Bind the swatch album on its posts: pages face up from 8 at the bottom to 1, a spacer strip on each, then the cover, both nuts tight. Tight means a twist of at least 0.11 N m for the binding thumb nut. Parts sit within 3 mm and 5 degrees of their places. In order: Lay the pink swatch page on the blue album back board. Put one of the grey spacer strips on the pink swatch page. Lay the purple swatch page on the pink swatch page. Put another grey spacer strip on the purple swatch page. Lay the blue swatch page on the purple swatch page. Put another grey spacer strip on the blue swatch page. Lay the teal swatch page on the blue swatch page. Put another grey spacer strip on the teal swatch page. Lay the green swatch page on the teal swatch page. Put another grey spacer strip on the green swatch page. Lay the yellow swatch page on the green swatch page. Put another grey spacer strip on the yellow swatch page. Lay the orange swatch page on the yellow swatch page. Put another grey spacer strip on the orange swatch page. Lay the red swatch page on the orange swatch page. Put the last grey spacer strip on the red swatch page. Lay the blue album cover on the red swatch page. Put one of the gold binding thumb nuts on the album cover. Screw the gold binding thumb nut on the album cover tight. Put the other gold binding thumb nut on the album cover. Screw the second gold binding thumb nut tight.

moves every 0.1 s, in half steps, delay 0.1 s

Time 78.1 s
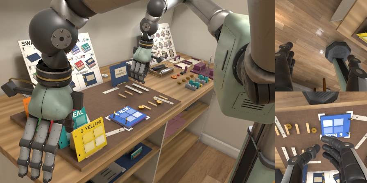C526 R522607511500600500440500420003t500489645i523509646m500510647r477509646e566514566 L469586354500600500517500599126t500576645i523426647m500426647r477426647e537483329

R558498582e599542543
R543498560e570530526
R527500540e542516513
R512500517e516502504
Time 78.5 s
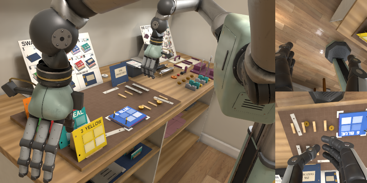C526 R534607528500600500440500420003t500489645i523509646m500510647r477509646e587523576 L470586354500600500517500599126t500576645i523426647m500426647r477426647e537484329

Re500496500
hold
hold
hold
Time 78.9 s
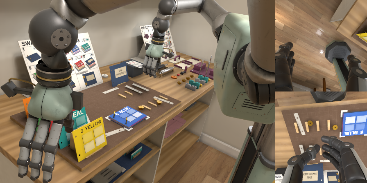C526 R535607530500600500440500420003t500489645i523509646m500510647r477509646e589523576 L469587354500600500517500599126t500576645i523426647m500426647r477426647e537483329

hold
R502498499
hold
hold
Ri500501500
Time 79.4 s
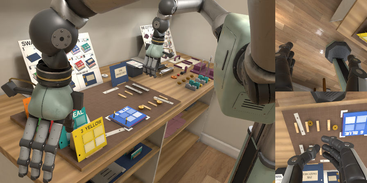C526 R535607530500600500440501420003t500489645i523509646m500510647r477509646e589523576 L469586354500600500517500599126t500576645i523426647m500426647r477426647e537483329

Rt500491504i500514504m500509503r500513504
Rt500474506i500542506m500529506r500542506
Rt500450504i500566498m500544505r500566498
Rt500451500i500571484m500546499r500572484
Rt500459495i500549482m500539494
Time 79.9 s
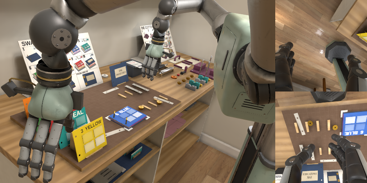C526 R535607530500600500440501420048t500468651i523546653m500535653r477546653e589523576 L469586354500600500517500599126t500576645i523426647m500426647r477426647e537483329

Rt500475494
Rt500485495i500513491m500513496r500513491
Ri500510493r500510493
R502498500500498500500t500497498i500508494m500500499r500508494
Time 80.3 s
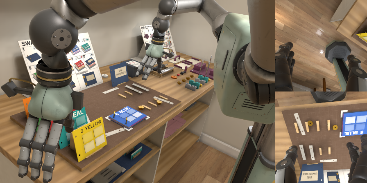C526 R535607530500600500440501420125t500429647i523594635m500572648r477595635e589523576 L469586354500600500517500599126t500576645i523426647m500426647r477426647e537483329

R495504503500492500500t500502499m500496500
R488512507500486500500t500507499m500492499
R474520514500474500500t500509500m500490500
R462528521500464500500t500511499m500490499
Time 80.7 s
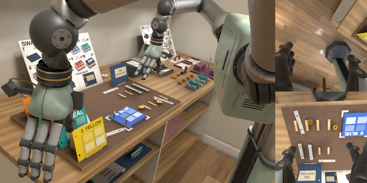C526 R534608531501600500445501416121t500430645i523603629m500569647r477603629e588523576 L469586354500600500517500599126t500576645i523426647m500426647r477426647e537483329

R454536526500456500500t500509500m500490500
R454536528500454502500t500507500m500490500e469498492
R456536528500454502500t500506500m500489500e467494490
R456534526500452502500t500506500m500488500
